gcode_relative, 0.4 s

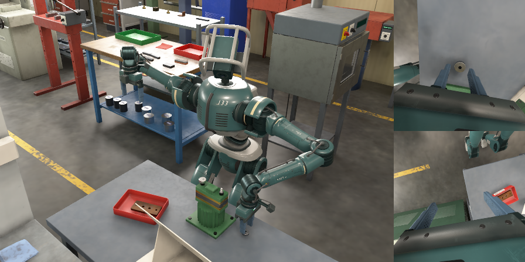R 308 -330 1165, 0 0 -100, 0 100 0, 110. L 375 385 841, -1 -1 -100, 100 1 -1, 42. Base. Camera 1287 913 1867, -66 -57 -50, -65 76 0

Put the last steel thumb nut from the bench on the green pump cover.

T2 G91 G1 X0.8 Y1.1 Z-21.2
